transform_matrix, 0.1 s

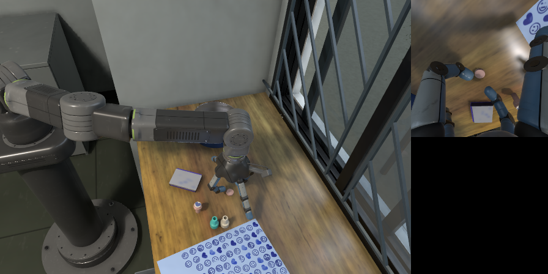R 599 -339 779, 0 0 -100, -98 -17 0, 34, tips 0 -25 132, 112 0 131, 0 25 132, -112 0 131. Camera 395 -815 1540, 18 66 -73, 97 -25 0
matrix: 0.174 -0.985 -0.003 0.599 -0.985 -0.174 0.003 -0.339 -0.004 0.003 -1.000 0.779; gripper: 0.034; thumb: 0.000 -0.025 0.132; index: 0.112 0.000 0.131; middle: 0.000 0.025 0.132; ring: -0.112 0.000 0.131

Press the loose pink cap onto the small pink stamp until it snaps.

matrix: 0.174 -0.985 -0.003 0.599 -0.985 -0.174 0.003 -0.339 -0.004 0.002 -1.000 0.759; thumb: 0.000 -0.025 0.133; index: 0.116 0.000 0.128; ring: -0.116 0.000 0.128
